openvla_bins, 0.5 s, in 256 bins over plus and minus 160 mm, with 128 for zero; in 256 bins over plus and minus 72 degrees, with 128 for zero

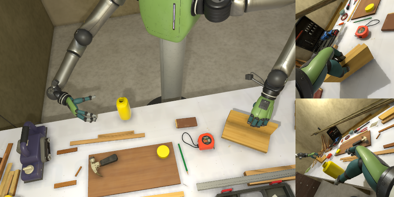R -265 40 1091, 98 -4 19, 14 80 -58, 96, tips 15 -13 123, 21 105 124, 4 106 125, -12 107 122, -28 104 102. L 476 99 1023, 8 57 82, 51 -72 46, 11, tips 17 -33 124, 20 -60 126, 5 -59 126, -12 -59 121, -28 -57 109. Camera 1019, -7 -57 -82

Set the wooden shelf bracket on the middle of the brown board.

128 128 128 128 128 128 255 128 128 128 128 128 128 128 128 128 128 128 128 128 128 128 126 112 106 128 128 128 0 128 128 128 128 129 127 128 128 127 128 128 128 129 127 128
